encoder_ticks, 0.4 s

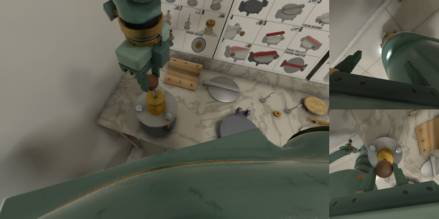R joints 128 19 -104 119 141 -88 73, 341 -35 1092, 0 0 -100, 71 -70 0, 42. L joints -14 14 -27 63 15 -45 39, 118 235 468, 0 0 -100, 0 -100 0, 110. Torso joints 336. Base. Head -15 64. Camera 126 -16 1351, 42 -11 -90, -26 -97 0
3508,2265,865,3403,3649,1049,2879,42,1890,2209,1739,2767,2223,1540,2492,110,336,0,0,2048,1878,2775

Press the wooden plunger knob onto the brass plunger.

3496,2272,854,3422,3624,1061,2886,32,1890,2208,1739,2767,2223,1539,2492,110,336,0,0,2048,1878,2774
